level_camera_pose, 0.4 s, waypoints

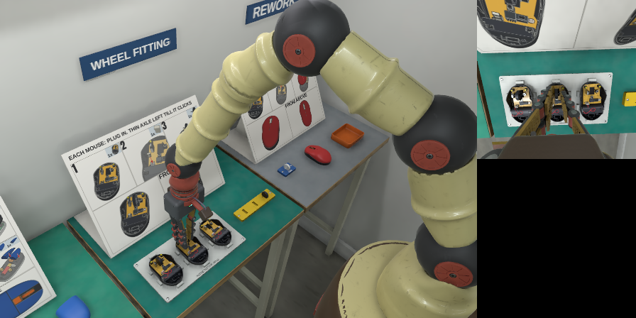R -73 865 652, 1 100 1, 69 -1 72, 17. Base. Camera 910, 5 66 75, 100 -8 0
R482716413501600501569499572017 B500500500

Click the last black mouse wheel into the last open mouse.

R482714413501600501568499573018 B500501500
